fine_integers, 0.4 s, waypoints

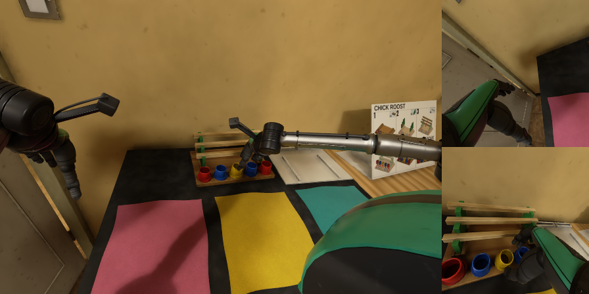R 487 -469 886, 28 15 -95, 53 -85 3, 53, tips 15 13 125, 24 81 126, 6 80 126, -10 40 66, -21 39 60. L 539 -14 1006, 0 0 -100, -100 0 0, 96, tips 15 12 123, 21 -106 124, 4 -106 125, -13 -107 122, -28 -104 102. Base. Head -38 28. Camera 134 -56 1302, 62 -54 -56, -61 -79 9
48716,-46944,88608,-29172,-8504,-4913,5257,1484,1306,12474,2394,8081,12562,633,8044,12563,-1010,4026,6593,-2149,3875,5961,53855,-1372,100620,-22212,22217,10,9600,1501,1198,12309,2110,-10566,12424,396,-10619,12530,-1255,-10691,12154,-2814,-10438,10222,0,0,0,-6622,4899

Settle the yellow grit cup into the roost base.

49773,-46649,85881,-29177,-8540,-4936,5284,1490,1282,12474,2323,8061,12564,630,8055,12562,-1019,4055,6531,-2091,3887,5909,53847,-1361,100627,-22213,22220,6,9600,1501,1198,12309,2111,-10566,12424,396,-10619,12530,-1255,-10691,12154,-2815,-10438,10222,2,15,1,-6554,5008
